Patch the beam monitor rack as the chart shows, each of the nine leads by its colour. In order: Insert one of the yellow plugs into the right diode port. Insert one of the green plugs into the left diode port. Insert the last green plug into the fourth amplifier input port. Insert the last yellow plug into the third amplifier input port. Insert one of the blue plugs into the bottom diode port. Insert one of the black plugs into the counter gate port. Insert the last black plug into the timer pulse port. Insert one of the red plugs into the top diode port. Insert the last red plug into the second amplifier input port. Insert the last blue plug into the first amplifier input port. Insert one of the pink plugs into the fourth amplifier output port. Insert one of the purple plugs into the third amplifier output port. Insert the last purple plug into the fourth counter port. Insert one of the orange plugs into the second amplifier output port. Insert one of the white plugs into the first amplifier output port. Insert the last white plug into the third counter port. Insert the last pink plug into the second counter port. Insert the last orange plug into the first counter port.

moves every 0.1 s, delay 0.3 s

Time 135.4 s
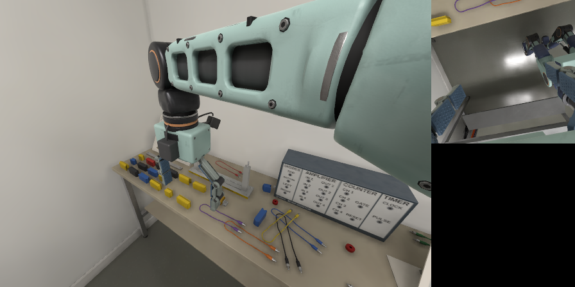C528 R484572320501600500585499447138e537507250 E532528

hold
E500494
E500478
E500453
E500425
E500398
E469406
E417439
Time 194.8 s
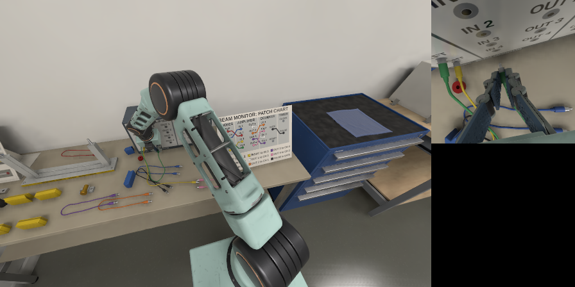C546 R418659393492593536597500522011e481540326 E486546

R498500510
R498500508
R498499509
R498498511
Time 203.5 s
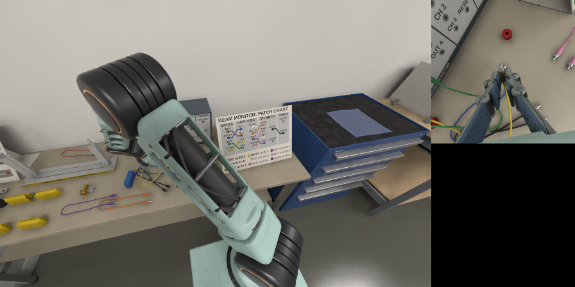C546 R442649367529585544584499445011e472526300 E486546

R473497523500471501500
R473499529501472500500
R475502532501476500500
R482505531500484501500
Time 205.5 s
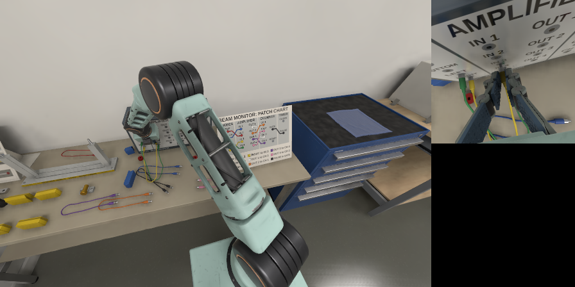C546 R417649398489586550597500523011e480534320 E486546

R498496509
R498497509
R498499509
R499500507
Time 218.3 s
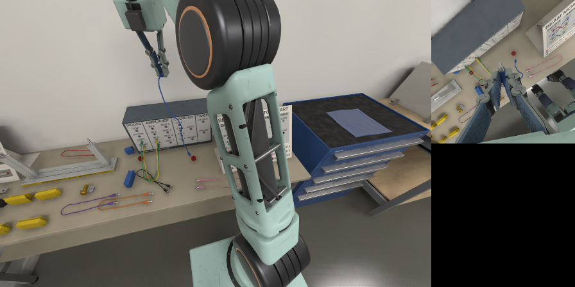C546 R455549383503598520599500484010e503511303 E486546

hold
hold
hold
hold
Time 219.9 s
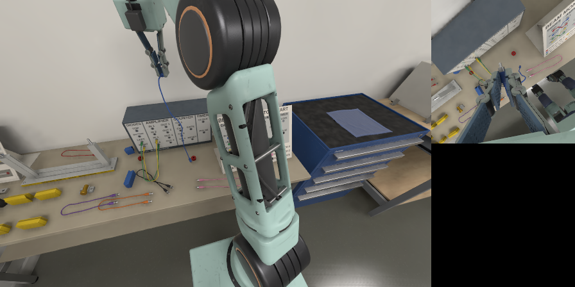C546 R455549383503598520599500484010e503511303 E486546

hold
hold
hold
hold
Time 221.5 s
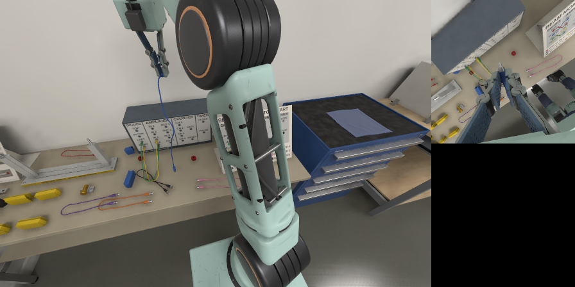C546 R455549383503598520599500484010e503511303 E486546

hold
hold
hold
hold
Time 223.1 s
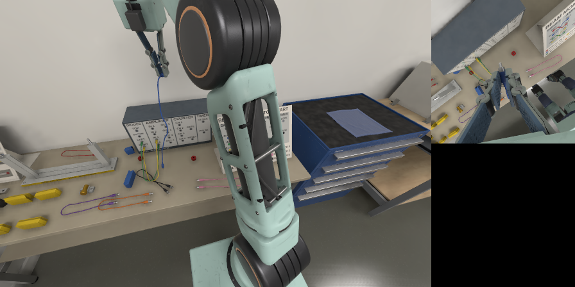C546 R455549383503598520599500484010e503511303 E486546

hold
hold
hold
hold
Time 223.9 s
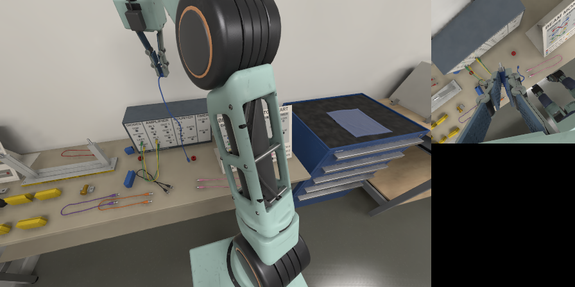C546 R455549383503598520599500484010e503511303 E486546

hold
hold
hold
hold
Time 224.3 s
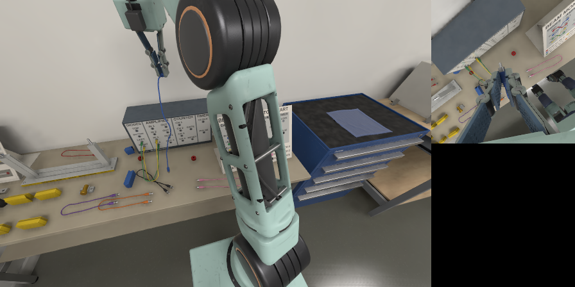C546 R455549383503598520599500484010e503511303 E486546

hold
hold
hold
hold
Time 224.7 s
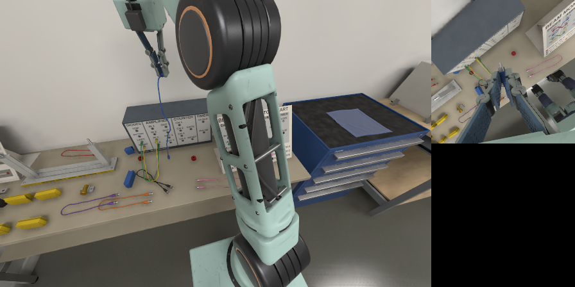C546 R455549383503598520599500484010e503511303 E486546

hold
hold
hold
hold
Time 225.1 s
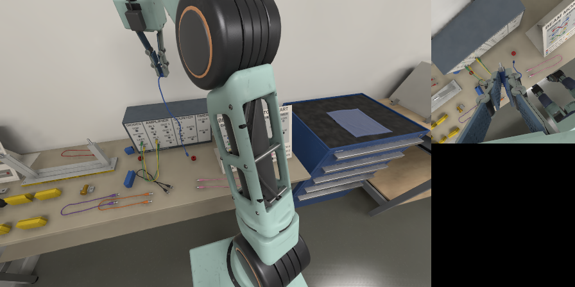C546 R455549383503598520599500484010e503511303 E486546

R502500495499499500500
R503501490499497500500
R496502486499495500500
R487503486498494500500
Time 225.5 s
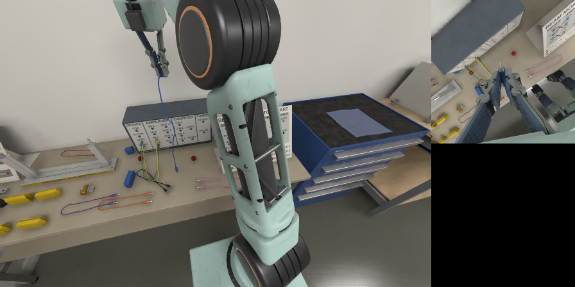C546 R455549382503598520599500484010e503511303 E486546

R482503495498494500500
R483504505498493500500
R494504513498493501500
R506504516498493501500
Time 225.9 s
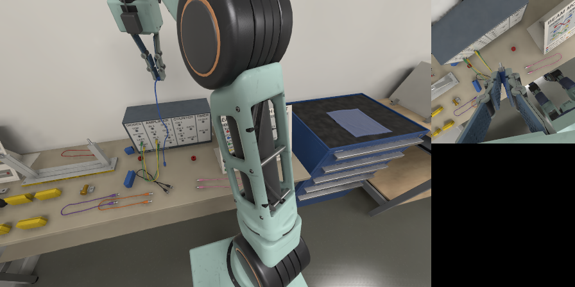C546 R451550377501598518600500492010e504509301 E486546

R516503508498493500500
R519503498498493500500
R513502486499493500500
R504502479499493500500
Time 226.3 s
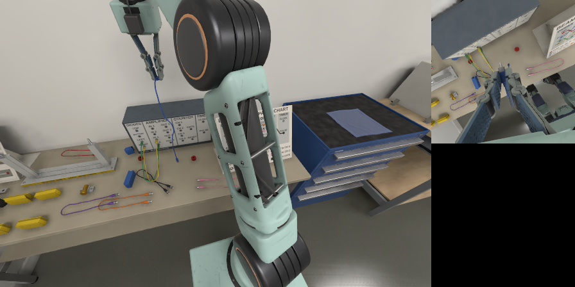C546 R451551382499599515600500502010e502512306 E486546

R494503481498493499500
R489503487497493499500
R492503494498495500500
R497502496499497500500
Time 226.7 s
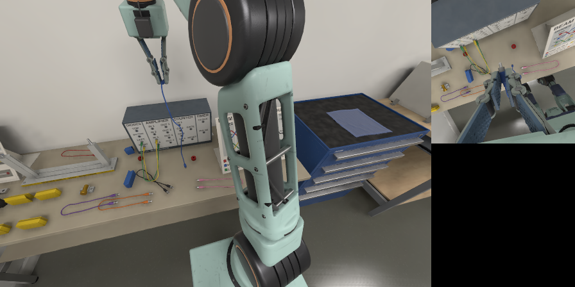C546 R455552376498599513599501512010e507508300 E486546

hold
hold
hold
hold
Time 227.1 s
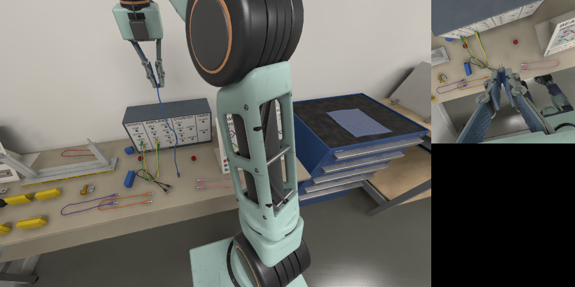C546 R452553373498599510598500519010e507508300 E486546

hold
hold
hold
hold
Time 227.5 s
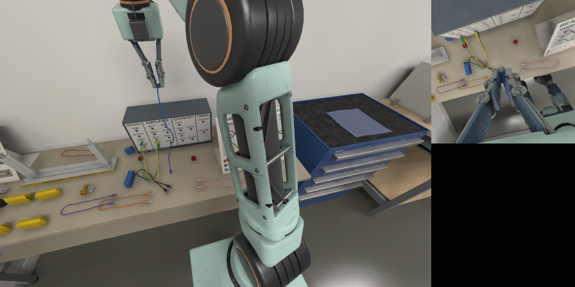C546 R452553373498599510598500519010e507508300 E486546

hold
hold
hold
hold
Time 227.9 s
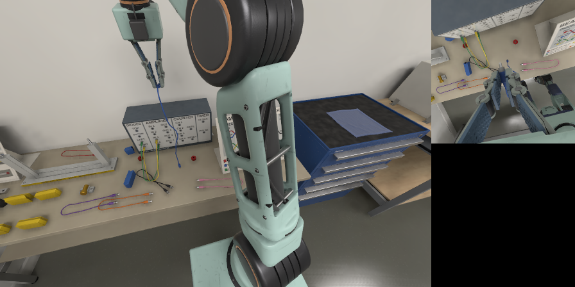C546 R452553373498599510598500519010e507508300 E486546

hold
hold
hold
hold
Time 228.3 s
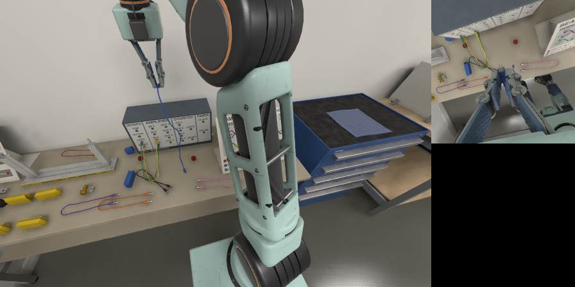C546 R452553373498599510598500519010e507508300 E486546

hold
hold
hold
hold
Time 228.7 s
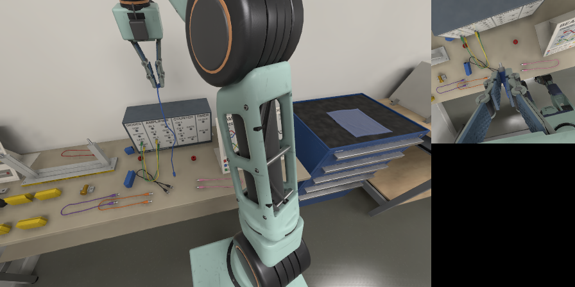C546 R452553373498599510598500519010e507508300 E486546

hold
R499501502499499500500e502502506
R498502504
R502504504499500500500
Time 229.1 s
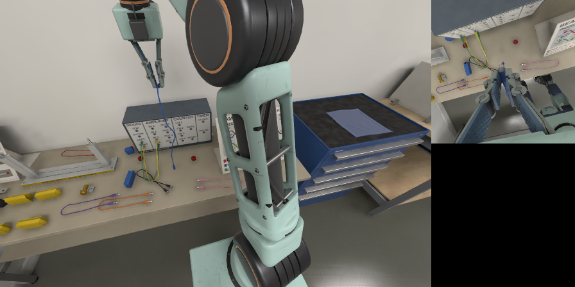C546 R452553373498599510598500519010e507508300 E486546

R506505502498500500500
R509505497498500500500
R509505493498500500500
R503505490498500499500
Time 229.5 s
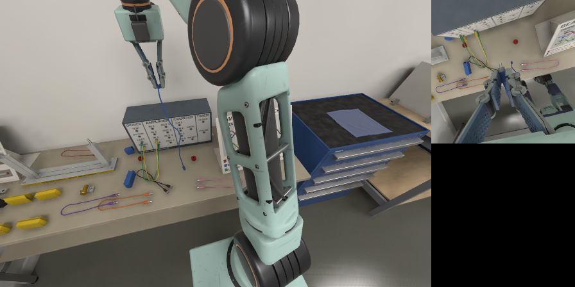C546 R453555374498600508598500520010e507509302 E486546

R497505489498500499500
R491506493498500499500
R489509499497500499500
R490521505497500500500
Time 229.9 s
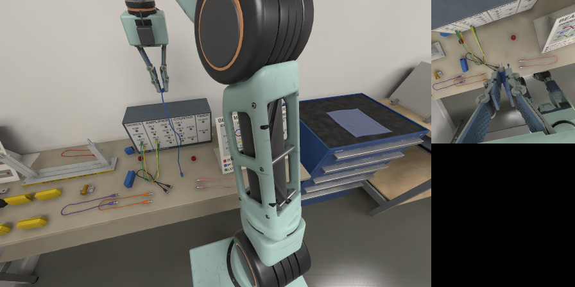C546 R455557371499600505598500520010e509508300 E486546

R491534511497500500500
R486545516497500499500
R477551520497500499500
R467553519500500499500
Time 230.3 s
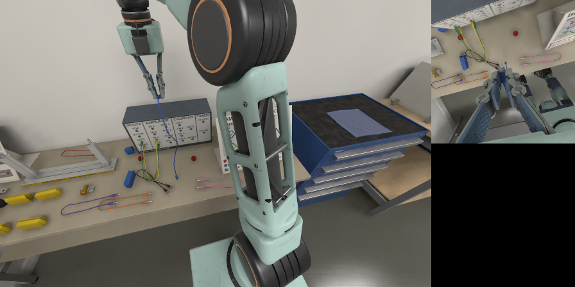C546 R451564371499600501598500520010e507509302 E486546

R461552514504500501500
R457552507508499502500
R457552503510499503500
R457553500513499504500
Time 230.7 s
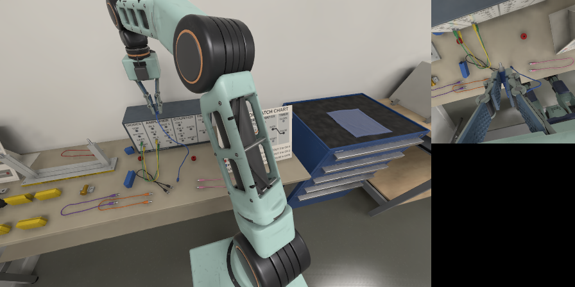C546 R440586379501600499598499520010e499517313 E486546

R458552498514499504500
R458553498515499504500
R458553501514499504500
R461549507513499504500
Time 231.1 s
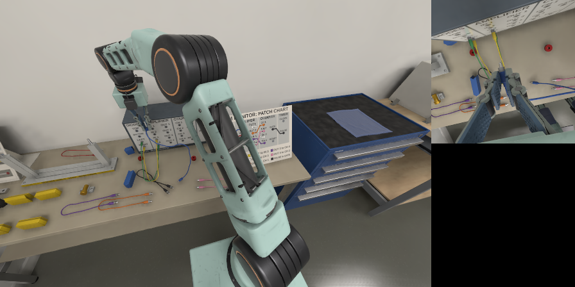C546 R422609380498599514598499521010e490522314 E486546

R465545513511499504500
R475532519507499503500
R486517521
R495505515502500501500
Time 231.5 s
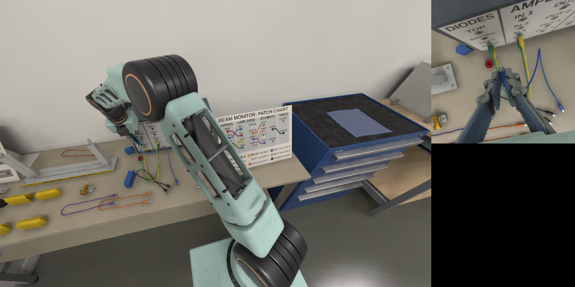C546 R403634382493594533597500522010e475532313 E486546

hold
hold
hold
hold
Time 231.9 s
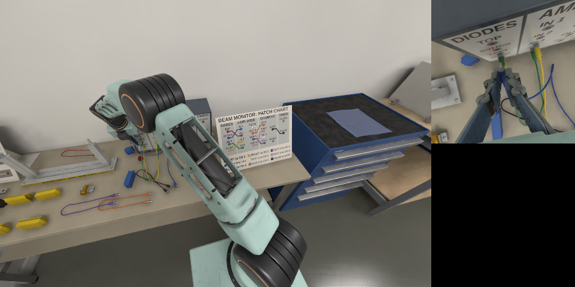C546 R399639387492593536597500523010e471538315 E486546

R500499505
R499499510499500500500
R498500512
R498500511
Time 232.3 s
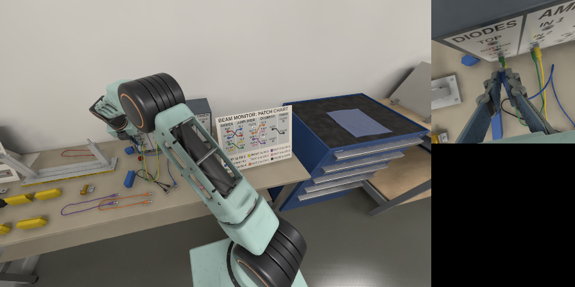C546 R399639388491593537597500523010e471538315 E486546

R498500509
R498499508
R498499510
R498500511
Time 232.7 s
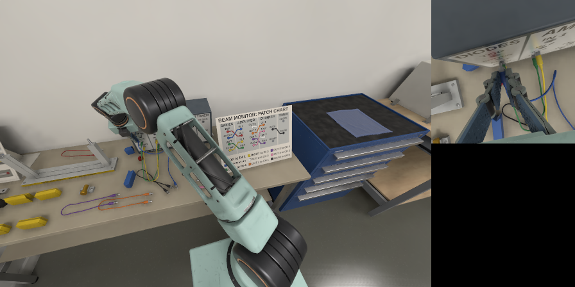C546 R398639393491593535597500523010e471542319 E486546

R498501512
R498502511
R498499511
R499496510
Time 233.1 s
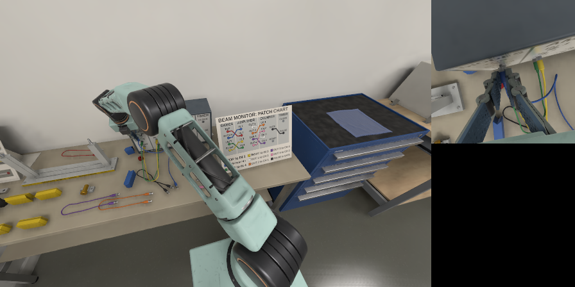C546 R397639396492594534597500523010e470545321 E486546

R499497509
R499499510
R499500507
R500499504
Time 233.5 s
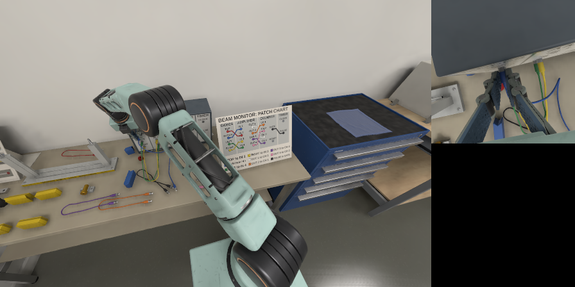C546 R397639396492594534597500523010e470546322 E486546

R501499501
R501499498
R502499497
R502499498500501500500
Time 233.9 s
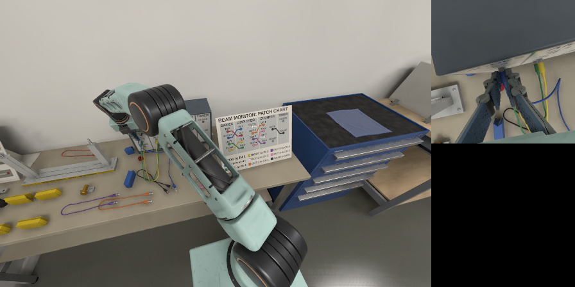C546 R397639396492593535597500523010e470545321 E486546

hold
hold
R502499498500500500514
hold
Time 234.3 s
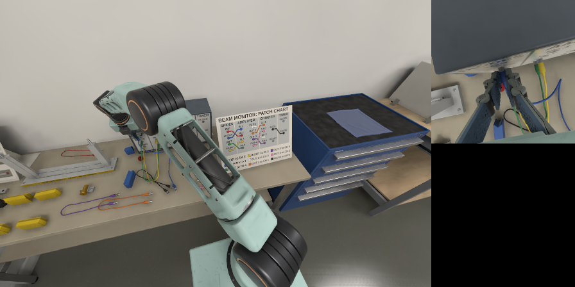C546 R398639395491593536597501523010e470544320 E486546

hold
hold
hold
hold
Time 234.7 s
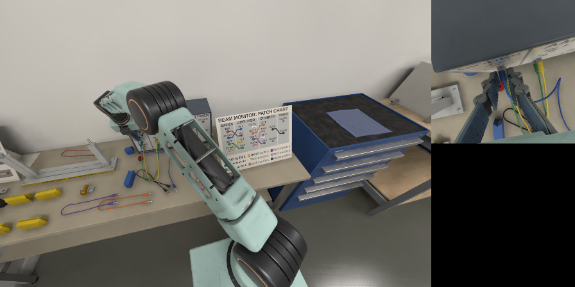C546 R398639395491593536597501523023e470543320 E486546

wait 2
R500493496500500500497
R502486490
R505481478500502500500
R509482469500505500500
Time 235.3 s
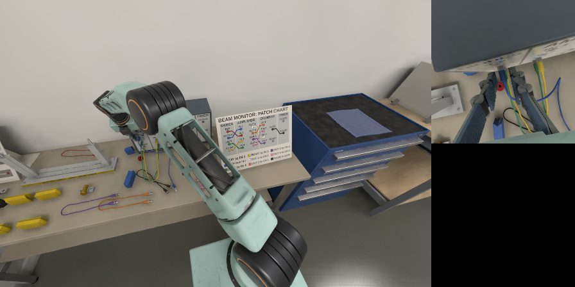C546 R398638394491593536597501523024e471542319 E486546

R513489464500514499500e503477476
R517497465500524499500
R517503471500529499500
R516505476501531499500
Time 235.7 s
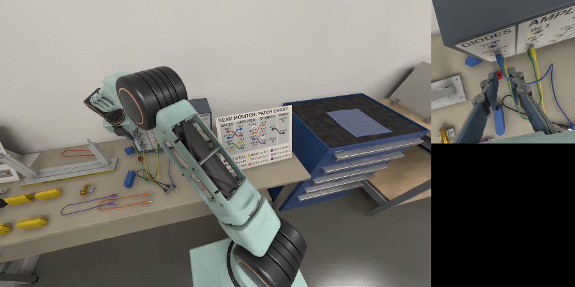C546 R402631383494593537599501513022e473532311 E486546

R516507479501531499500
R515507480501530499500
R516507482501530499500
R516508483500531498500
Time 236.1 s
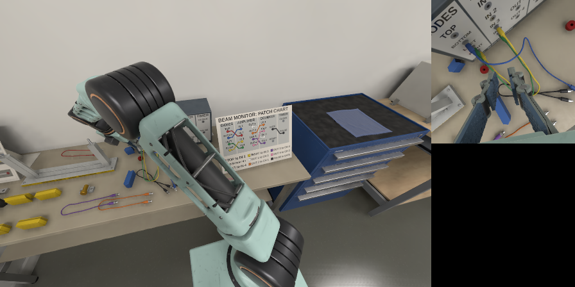C546 R409632372511592537595501469022e469530302 E486546

R515509484500530498500
R515508485501530498500
R516507485501530498500
R516508484500530498500
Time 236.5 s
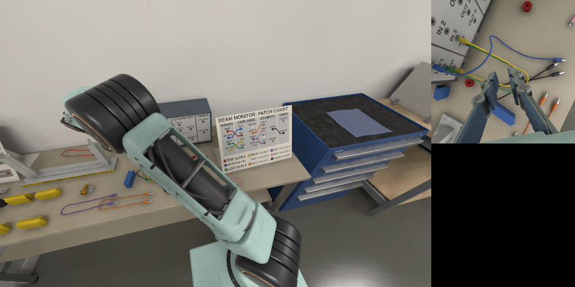C546 R415635365527591531575500434022e464533299 E486546

R515509484500530499500
R516509485500530498500
R517508485499530498500
R517510485499531498500
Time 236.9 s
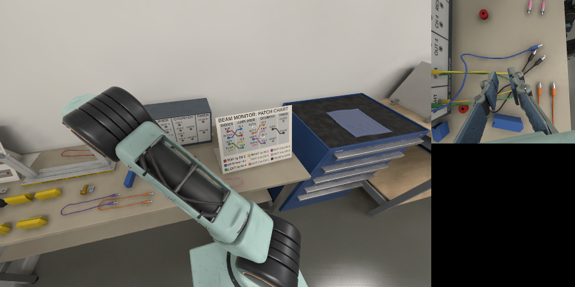C546 R422638358540590517539500408022e460538299 E486546

R517511486499530498500
R516512487499527498500
R512515490499520499500
R506517494499512500500
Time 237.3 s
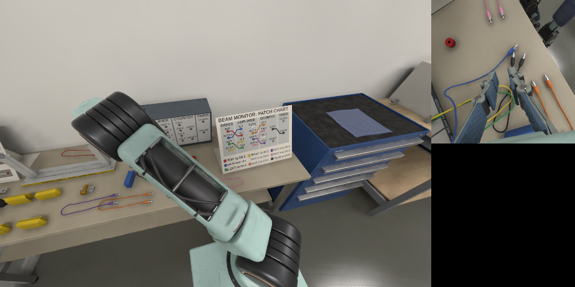C546 R430642352545589497494500400022e459542302 E486546

R503512498500505500500
hold
R500500500500500500500
hold
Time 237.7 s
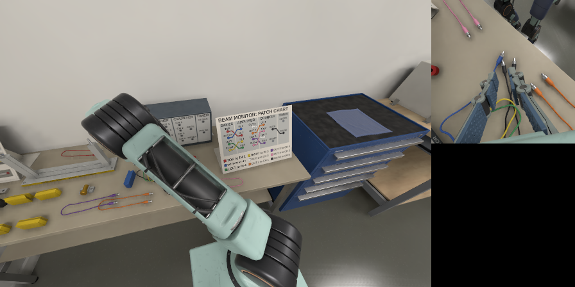C546 R434649348544588485468500405022e459544305 E486546

R500501499500501500503
R501504496501505501500
R503509492501510503500
R506522486502517505500
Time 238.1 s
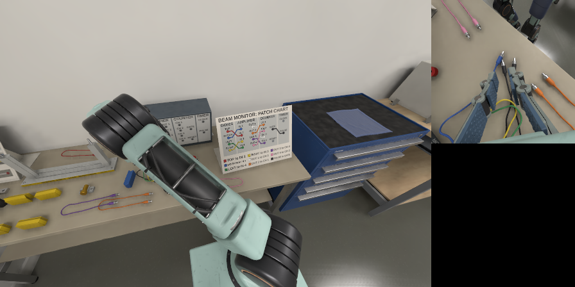C546 R434649348544588485467500405022e459544305 E486546

R507534483503521506500
R506540484503516505500e493504494
R504538490502509503500e486512491
R502527495e489512494
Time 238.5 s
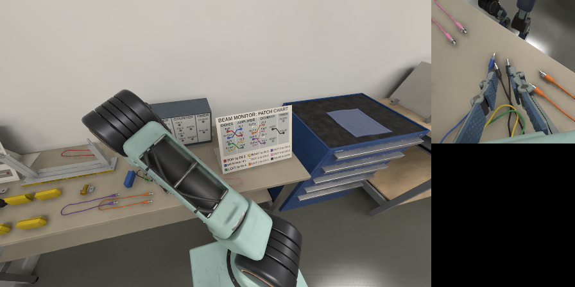C546 R437659343534592478447500415025e460542305 E486546

R502515499
R501506500
hold
R500502499
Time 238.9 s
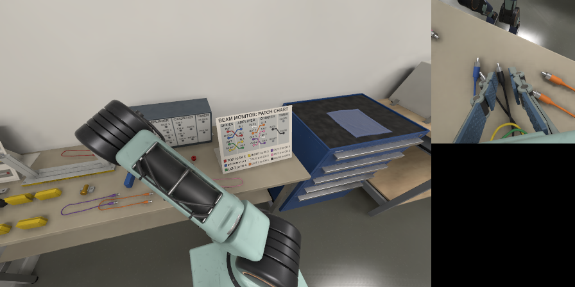C546 R438670340530593477440500420025e456547303 E486546

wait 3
R500501499500500500475
hold
R500501499499500500500
hold
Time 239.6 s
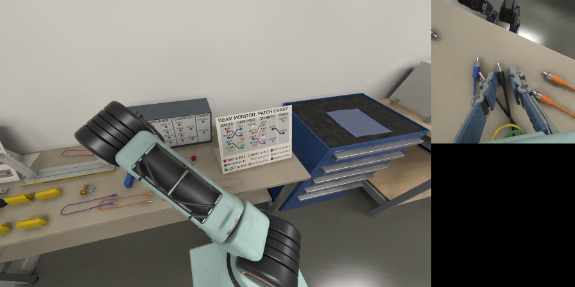C546 R438670340530593478440500420025e456546303 E486546

R500500500
hold
hold
hold
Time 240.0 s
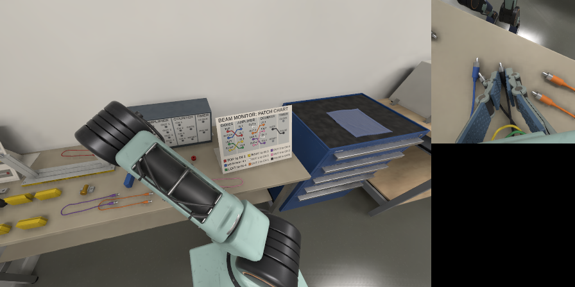C546 R438671340530593477440500420011e456547303 E486546

R504493499
R509484498
R513473497
R515464497500499500500
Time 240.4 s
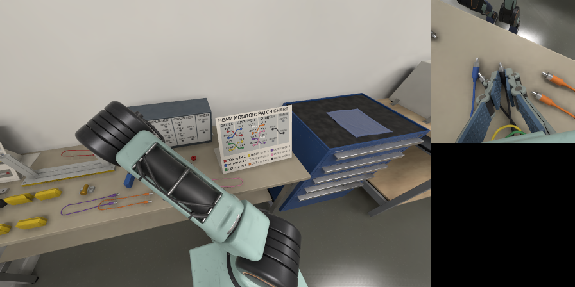C546 R439670339530593477440500420011e457546302 E486546

R515457503500491500500
R516456509500483499500
R519468514500476499500
R521481517500472499500
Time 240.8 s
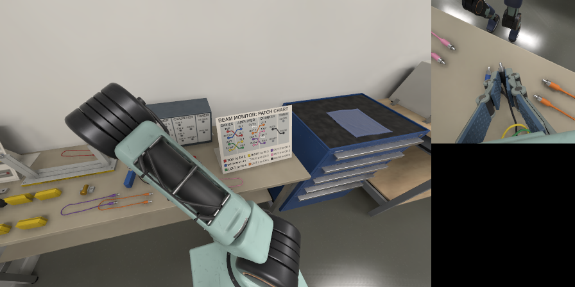C546 R444655339530593480444500417011e463534298 E486546

R522488519500470499500
R522489519501469500500
R523491518501469500500
R522492518500470500500
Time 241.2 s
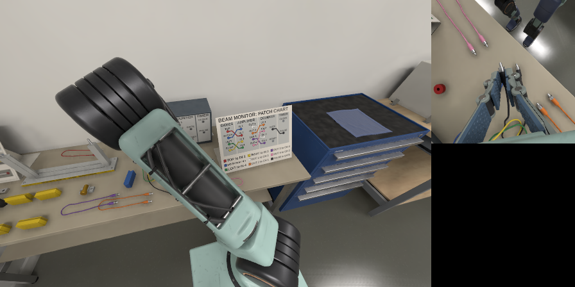C546 R452645345536593490475500403011e468527296 E486546

R521494520500470500500
R518494522500470500500
R514495524501469500500
R510497526501469500500
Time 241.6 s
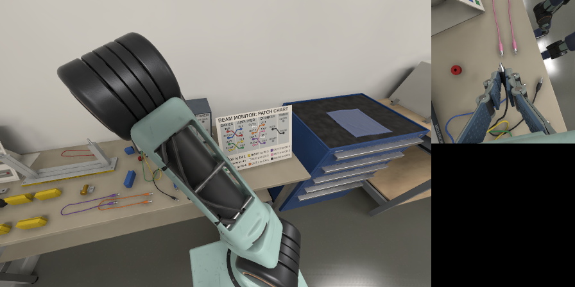C546 R463641355535593509526499404011e477519293 E486546

R506498529500469500500
R503497530500470500500
R503497528501470500500
R503496527502470500500
